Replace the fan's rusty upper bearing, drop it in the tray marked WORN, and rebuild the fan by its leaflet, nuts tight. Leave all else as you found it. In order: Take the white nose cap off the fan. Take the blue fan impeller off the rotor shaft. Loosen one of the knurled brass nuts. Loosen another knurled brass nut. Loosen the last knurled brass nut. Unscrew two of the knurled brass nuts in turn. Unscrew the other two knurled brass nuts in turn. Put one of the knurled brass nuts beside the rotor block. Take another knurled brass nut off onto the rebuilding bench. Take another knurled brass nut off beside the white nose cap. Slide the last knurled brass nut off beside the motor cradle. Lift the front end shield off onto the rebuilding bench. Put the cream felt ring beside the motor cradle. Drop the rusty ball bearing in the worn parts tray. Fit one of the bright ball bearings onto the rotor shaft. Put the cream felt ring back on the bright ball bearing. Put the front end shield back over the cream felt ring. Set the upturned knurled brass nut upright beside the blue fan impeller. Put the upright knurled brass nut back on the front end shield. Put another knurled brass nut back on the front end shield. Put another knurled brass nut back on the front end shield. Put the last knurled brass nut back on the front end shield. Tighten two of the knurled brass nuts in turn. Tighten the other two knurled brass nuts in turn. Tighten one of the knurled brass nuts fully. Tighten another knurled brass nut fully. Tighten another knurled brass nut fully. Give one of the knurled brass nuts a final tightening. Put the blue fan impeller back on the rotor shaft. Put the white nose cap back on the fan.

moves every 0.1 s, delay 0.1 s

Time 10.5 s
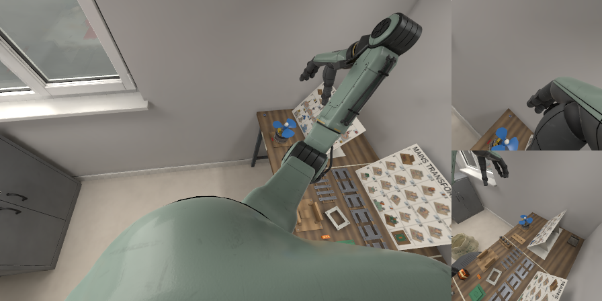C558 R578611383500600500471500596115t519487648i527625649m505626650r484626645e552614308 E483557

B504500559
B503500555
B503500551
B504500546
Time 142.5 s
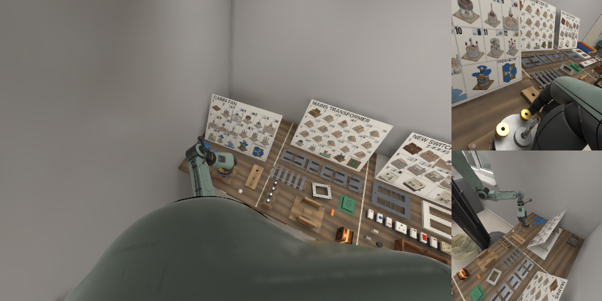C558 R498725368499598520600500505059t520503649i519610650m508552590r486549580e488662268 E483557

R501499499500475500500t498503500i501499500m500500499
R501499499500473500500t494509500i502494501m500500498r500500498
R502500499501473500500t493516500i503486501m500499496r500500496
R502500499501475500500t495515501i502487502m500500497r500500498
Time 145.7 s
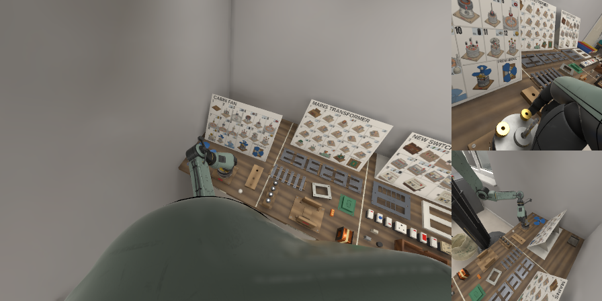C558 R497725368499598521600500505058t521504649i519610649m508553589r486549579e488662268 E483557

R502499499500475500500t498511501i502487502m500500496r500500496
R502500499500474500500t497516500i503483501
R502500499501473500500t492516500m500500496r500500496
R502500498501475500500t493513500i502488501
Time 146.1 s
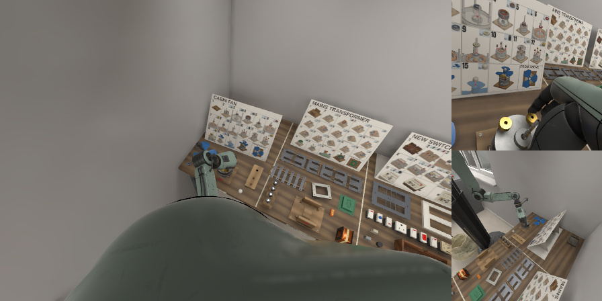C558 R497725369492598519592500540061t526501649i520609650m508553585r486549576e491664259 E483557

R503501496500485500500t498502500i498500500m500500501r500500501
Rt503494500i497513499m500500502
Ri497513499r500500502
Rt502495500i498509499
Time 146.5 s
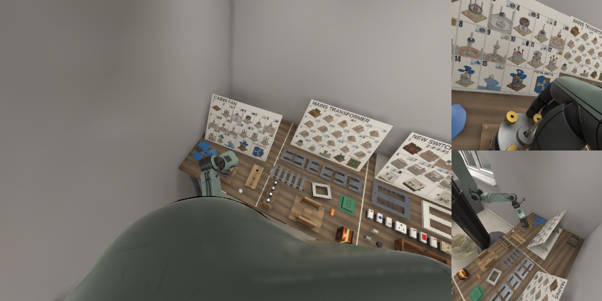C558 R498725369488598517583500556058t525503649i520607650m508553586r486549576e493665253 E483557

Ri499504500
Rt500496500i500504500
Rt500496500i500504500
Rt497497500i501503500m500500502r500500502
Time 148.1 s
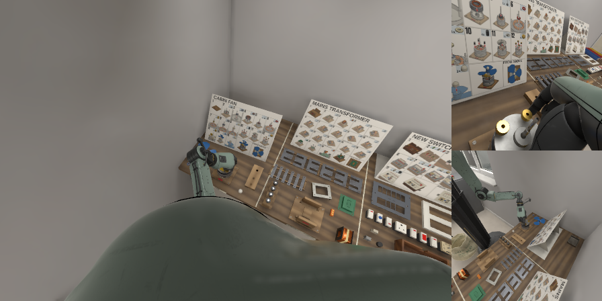C558 R497725368498598520599499515061t522503649i518611649m508553589r486549579e488663266 E483557

R501499500501473500500t495509501i502486502m500500496r500500496
R501500500500474500500t495515501i503483502
R501500499500480500500t498507501i501492501m500500499r500500499
R501500499501490501500t503499500i499503499m500500503r500500503
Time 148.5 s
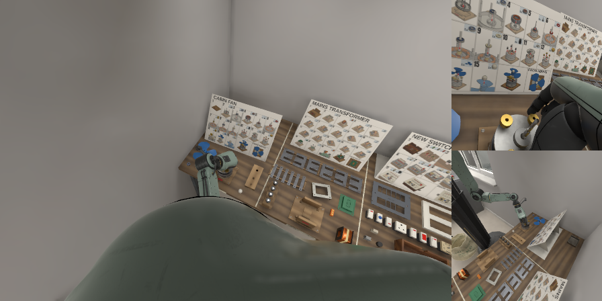C558 R498725368491598517586499551059t519502649i520607651m508553585r486549576e492665255 E483557

R500501499501503501500t504496500i498506499
R499500499500516500500t503495500i498506499
R498500500500524500500
R498500501500526500500t501498500i500502500
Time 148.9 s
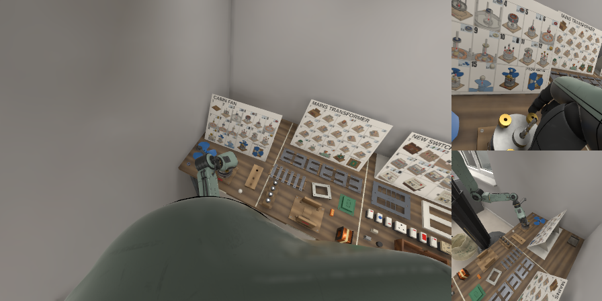C558 R498725368492598519591499541066t522498649i518613650m508553589r486549579e492665255 E483557

R498500501500526499500t501496500i500504500
R498500501499526499500t500497500
R499500501499519500500t496502499i501494500m500500501r500500501
R500499501499509500500t496508499i501488500
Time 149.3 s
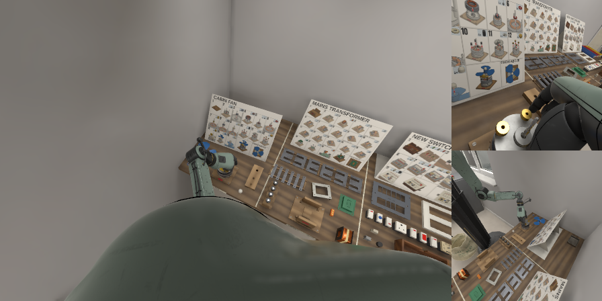C558 R497725369500598521600499504072t523494649i518617649m508553589r486549579e488663266 E483557

R500499500499496500500t497510499i501488500
R501500499500484500500t499510500i500498501
R501500499500477500500t500501501i501495501r500500499
R501499500500474500500t498505501i502489501m500500497r500500497
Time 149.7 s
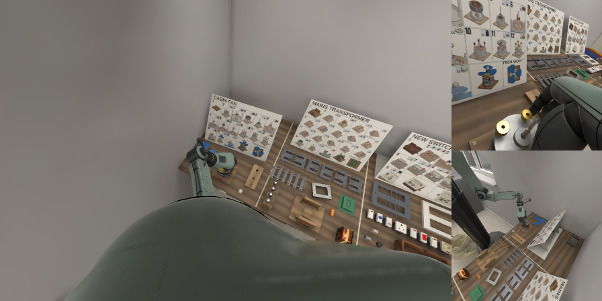C558 R497725368498598520599499515060t522503649i518611649m508553589r486549580e488663266 E483557

R501500499500473500500t495511501i503481501m500500496r500500496
R501500499501473501500t494515501
R501500499501479501500t497508501i501491501m500499500r500500499
Rt503499500i498503499m500500503r500500502
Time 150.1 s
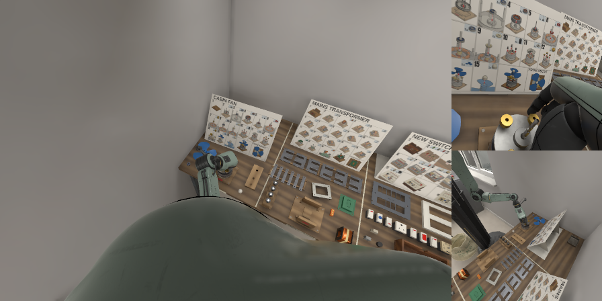C558 R498725368490598518586500551059t519502649i520606650m508553586r486549576e492665255 E483557

R500500499501504500500t505496500i497506499
R498500500500516500500t504495499i498506499r500500502
R498500500500523500500t502497500i499503500
R499500500500526499500t501498500i500502500
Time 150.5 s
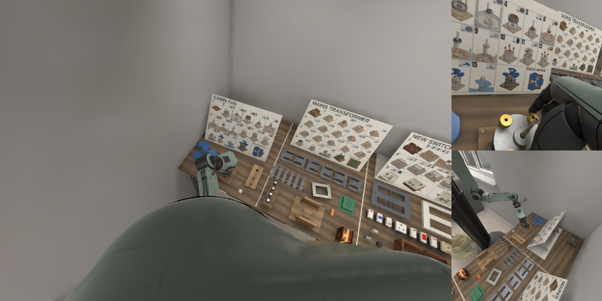C558 R497725368492598519591500541065t522499649i518613649m508553589r486549578e492665255 E483557

R499500500499526499500t501496500i500503500
R498500501499526500500
R498500501500520500500t497504500i502494501m500500501r500500501
Rt496509500i501491501
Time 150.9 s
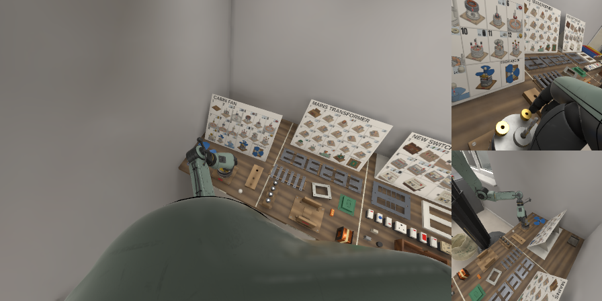C558 R497725368500598521600499504071t523495649i518616649m508553589r486549578e488663266 E483557

R501499500499496500500t496512500i501489501
R502499499499484500500t498506500i501500500
R501500499500477500500t500499500i501497500m500500499
R501500500500474500500t497505501i502491501m500500496r500500497
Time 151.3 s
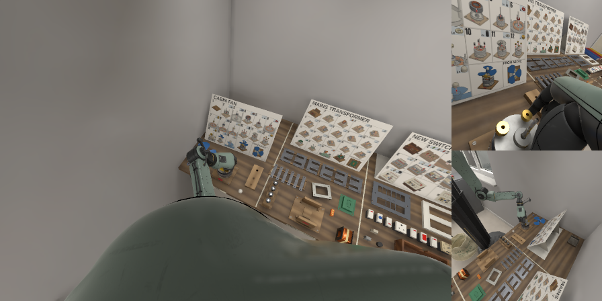C558 R497725368498598520599499515060t523503649i518611650m508553590r486549579e488663266 E483557

R501500499500473500500t495512501i502483501
R501500499501473501500t494515501m500500496r500500496
R501500499501480501500t498508501i501493501m500499500r500500499
R501500499500491500500t503499500i499503500m500500503r500500502
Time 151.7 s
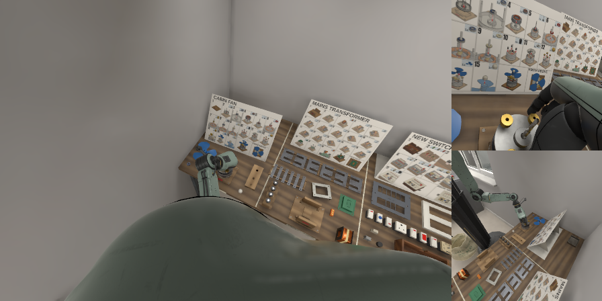C558 R498725368490598518586500551059t519503649i520607650m508553585r486549576e492665255 E483557

R500500499500503500500t505496499i498506499m500500503r500500503
R499500500501516500500t503495499
R498500501501523500500t502496500i499503500
R498500501500525500500i500502500
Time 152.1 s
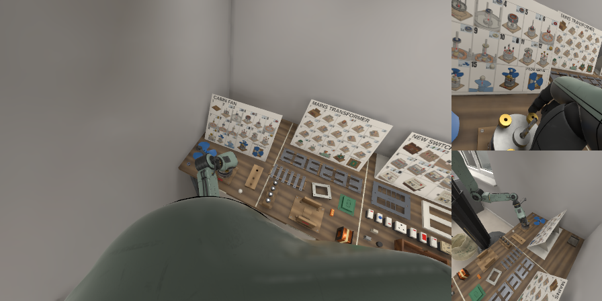C558 R498725368492598520591499541065t522499649i518613649m508553588r486549578e492665255 E483557

R499500501499526500500t501496500i500504500
R499499501499526500500t500498500i500503500
R498499501499520499500t496503499i501496500m500500502r500500501
R499500501499509499500t496508500i501490501
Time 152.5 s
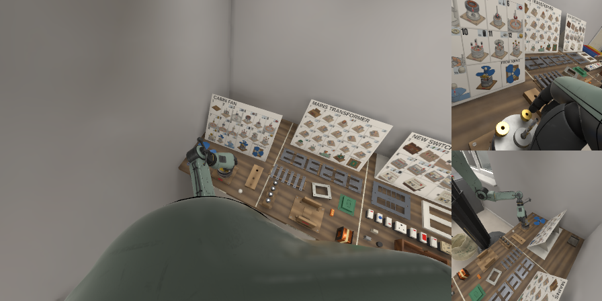C558 R497725368500598521600500504071t523495649i518617650m508553588r486549578e488663266 E483557

R500500500499496500500t497511500i501488500m500500501
R501500499500484501500t499505500i500495500
R502499499500477500500t500504500i501501500
R502499499500474500500t498502500i502496501
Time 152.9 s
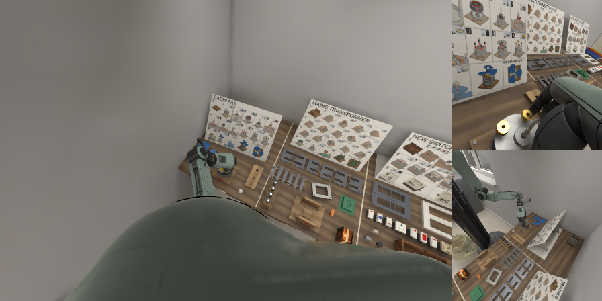C558 R497725368497598520599499515060t523502649i518610649m508553590r486549579e488663266 E483557

R501500499500473500500t494509500i502490501m500500497r500500498
R502500499501474500500t494516500i502483501m500500496r500500496
R502499499501480500500t498508501i501492501m500500499r500500498
R501500499501490500500t503499500i499503500m500500502r500500502
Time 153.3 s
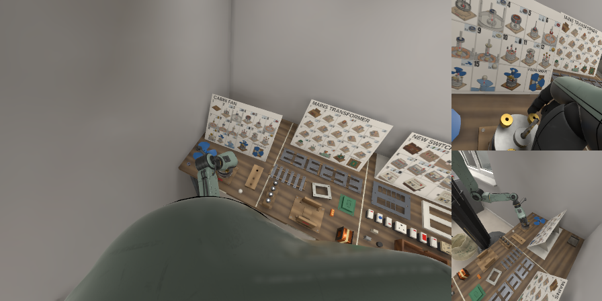C558 R498725368491598518586499551058t519503648i520608650m508553587r486549577e492665255 E483557

R499500500501503501500t506495500i499505499m500500503
R498500501500516500500t504495500i499505500
R498500501500524500500t503497500i500503500
R499500501500526500500t501498500i499502500
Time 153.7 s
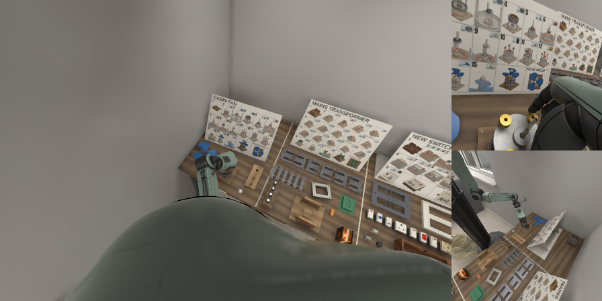C558 R498725368492598519591499541065t522499649i519614650m508553589r486549579e492665255 E483557

R499500501500526500500t501495500i500505500
R499500501499526500500t498496500i500503500
R499500500499520500500t497498500
R499499500499509499500i501499500
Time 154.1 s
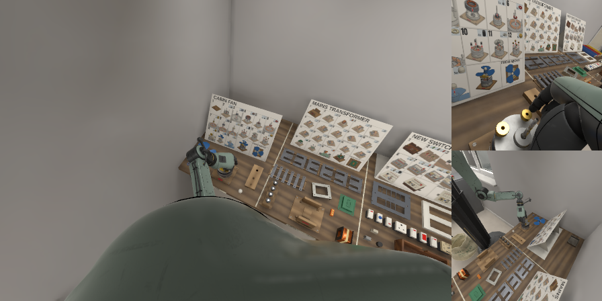C558 R497725369499598521600500504072t523494649i519618650m508553589r486549579e488663266 E483557

Rt498501500i501499500
hold
hold
R500500500500498500500t499504500i500496500
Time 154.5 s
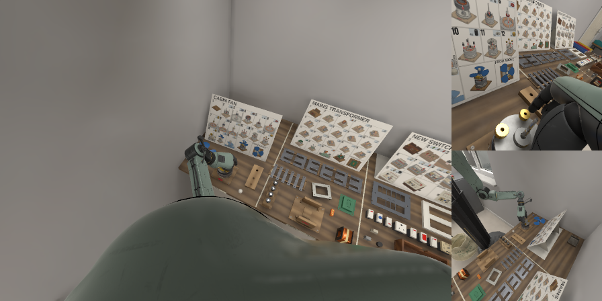C558 R497724368501598521600499500070t520495649i520617650m508553589r486549579e487662270 E483557

R501500500500495500500t499508500i500492500
R501500499500487500500t499510500i500490500
R502500499500479500500t500505500i500494500
R502500499500475500500t499501500i500497500
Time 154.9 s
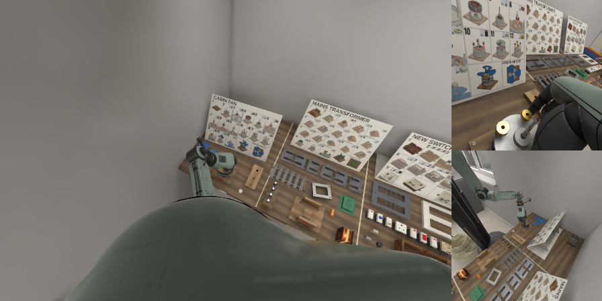C558 R498725368498598520599499514061t521502649i519610649m508553589r486549579e488663266 E483557

R501500499501474501500t496507500i502492501m500500499r500500499
R501499500501474501500t494515501i502486502m500500496r500500496
R501499500501476500500t497513501i502487502m500500497r500500497
R501500500501485500500t501502500i500497500m500500501r500500501
